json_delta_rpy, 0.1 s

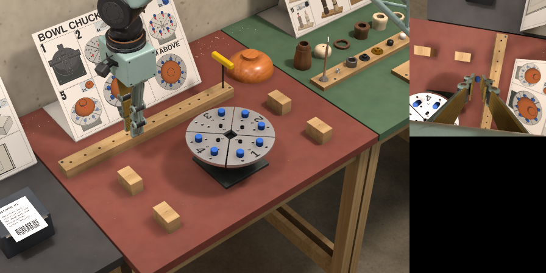R 698 550 123, 2 2 -100, 99 17 2, 17. Camera -531 977 1192, 67 -34 -65, -47 -88 -3

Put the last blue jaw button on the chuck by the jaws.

{"arm": {"position": {"x": -8.0, "y": -25.0, "z": 5.6}, "grip": 0.06}}
